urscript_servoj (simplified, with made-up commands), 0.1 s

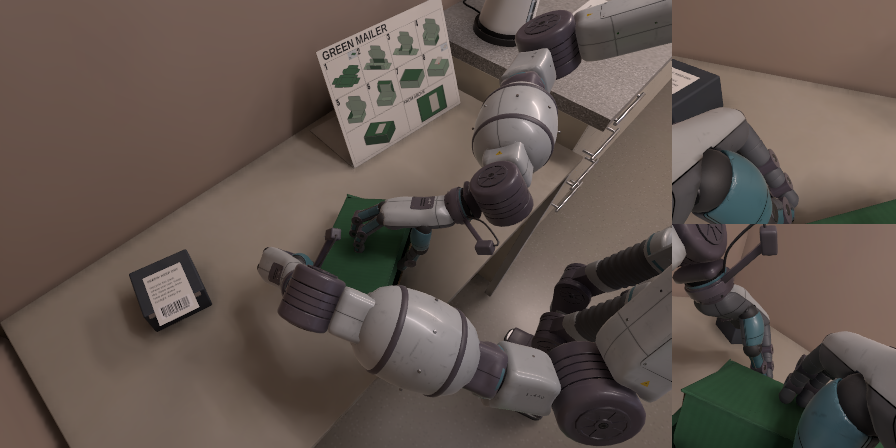R joints 67 -3 -98 99 4 -80 96, 474 396 913, 20 26 -94, 93 26 26, 74, tips 22 12 153, 29 102 155, 6 110 154. L joints 14 28 23 93 56 -77 11, 602 487 863, 2 -59 -81, -95 -25 16, 0, tips 20 -54 152, 29 -64 155, 5 -61 152. Torso joints 554. Base. Camera 284 819 1628, 34 -48 -81, -81 -59 0
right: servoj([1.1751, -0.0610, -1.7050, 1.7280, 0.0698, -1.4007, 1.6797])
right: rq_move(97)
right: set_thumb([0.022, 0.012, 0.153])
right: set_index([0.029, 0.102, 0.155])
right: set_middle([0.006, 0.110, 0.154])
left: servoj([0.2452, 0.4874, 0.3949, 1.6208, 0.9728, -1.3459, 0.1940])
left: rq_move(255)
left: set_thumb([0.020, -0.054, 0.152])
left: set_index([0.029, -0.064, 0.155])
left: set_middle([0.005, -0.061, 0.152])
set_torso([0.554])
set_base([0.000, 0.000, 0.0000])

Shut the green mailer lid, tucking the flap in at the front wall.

right: servoj([1.1301, -0.0614, -1.6387, 1.7272, 0.1332, -1.4117, 1.5966])
right: rq_move(114)
right: set_thumb([0.022, 0.016, 0.153])
right: set_index([0.029, 0.101, 0.155])
right: set_middle([0.006, 0.106, 0.154])
left: servoj([0.2445, 0.4873, 0.3952, 1.6198, 0.9732, -1.3455, 0.1930])
left: set_thumb([0.026, -0.083, 0.137])
left: set_index([0.029, -0.041, 0.144])
left: set_middle([0.007, -0.055, 0.149])
set_base([0.000, 0.000, 0.0002])
